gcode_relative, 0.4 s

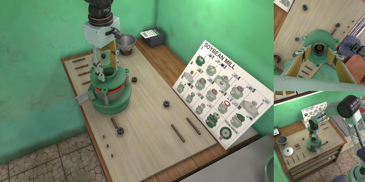R 669 251 211, 0 0 -100, -89 -46 0, 73. Base. Camera 463 -462 835, 31 62 -72, 90 -44 0

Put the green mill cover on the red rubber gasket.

G91 G1 X-0.9 Y0.1 Z-9.8 A0.0 B0.0 C0.0 S59.7
